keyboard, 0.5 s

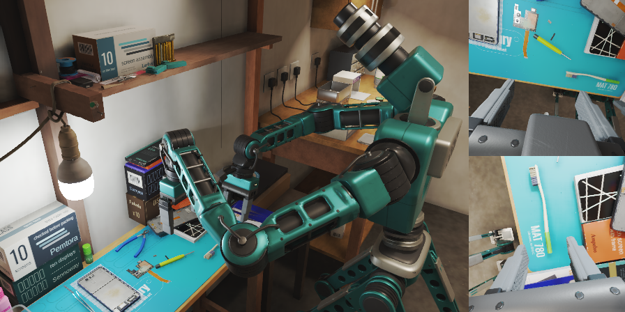R 14 690 950, -15 97 -20, -82 0 57, 58. L -120 593 793, 0 100 0, 57 0 82, 94. Camera 897, 1 46 89, 100 -2 0

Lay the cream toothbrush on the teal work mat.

R> d13 r41 w19 z32
